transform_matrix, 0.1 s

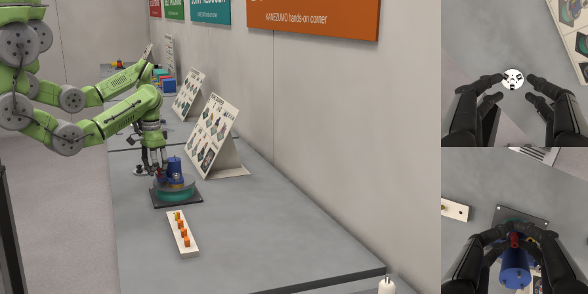R 438 -12 114, 1 0 -100, -35 94 -1, 0, tips 19 -7 144, 18 5 144, -18 12 145, -18 -12 146. L 452 335 160, 0 0 -100, 81 -58 0, 39, tips 18 28 147, 18 -27 146, -18 -28 146, -18 28 147. Base. Camera 304 -1471 645, 23 93 -30, 97 -25 -3
right matrix: -0.937 -0.350 0.010 0.438 -0.351 0.937 -0.003 -0.012 -0.008 -0.007 -1.000 0.114; gripper: 0.000; thumb: 0.019 -0.007 0.144; index: 0.018 0.005 0.144; middle: -0.018 0.012 0.145; ring: -0.018 -0.012 0.146
left matrix: 0.580 0.815 -0.003 0.452 0.815 -0.580 0.000 0.335 -0.002 -0.003 -1.000 0.160; gripper: 0.039; thumb: 0.018 0.028 0.147; index: 0.018 -0.027 0.146; middle: -0.018 -0.028 0.146; ring: -0.018 0.028 0.147
base: 0.000 0.000 0.000

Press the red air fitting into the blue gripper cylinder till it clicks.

right matrix: -0.936 -0.351 0.009 0.438 -0.351 0.936 -0.003 -0.013 -0.007 -0.006 -1.000 0.112; thumb: 0.019 0.001 0.140; index: 0.018 -0.006 0.138; middle: -0.018 -0.005 0.137; ring: -0.018 0.005 0.138
left matrix: 0.580 0.815 -0.003 0.452 0.815 -0.580 0.001 0.335 -0.001 -0.003 -1.000 0.160; gripper: 0.040; thumb: 0.018 0.028 0.146; index: 0.018 -0.028 0.146; ring: -0.018 0.028 0.146
